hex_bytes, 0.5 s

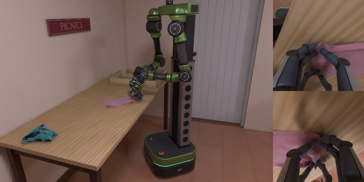R -36 709 1837, 7 99 -8, 92 -3 38, 10, tips 0 -13 145, 12 18 147, -12 11 147. L -14 708 1733, 0 99 11, -97 2 -24, 6, tips 0 12 145, 12 -15 147, -12 -8 147. Base. Camera 726, -1 34 94, 100 3 0

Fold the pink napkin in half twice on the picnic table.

8017ED800800800800FFF80084C8038007C68018007947F88008147FA800800800FFF8007AF80680083F7F980083F809800800800
